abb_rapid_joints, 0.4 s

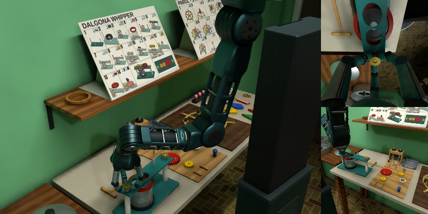R joints -74 7 99 -41 -104 -99, 239 306 942, 0 1 -100, -95 31 0, 21, tips 0 -16 152, 17 10 152, -18 11 152. Torso joints 832. Base. Camera -524 797 1698, 68 -57 -45, -64 -77 0
MoveAbsJ [-74.4,7.2,99.2,-41.3,-103.7,-98.6], vmax, fine, tool0;
g_MoveTo 21.3;
Set_thumb [0.0,-16.4,152.0];
Set_index [16.6,9.6,152.2];
Set_middle [-18.4,10.6,152.5];
Set_torso [832.3];
Set_base [0.0,0.0,0.0];

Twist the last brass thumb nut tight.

MoveAbsJ [-74.1,9.3,96.4,-41.7,-109.2,-91.3], vmax, fine, tool0;
g_MoveTo 6.7;
Set_thumb [0.0,-5.5,146.6];
Set_index [1.2,2.1,144.7];
Set_middle [-2.0,2.2,144.1];
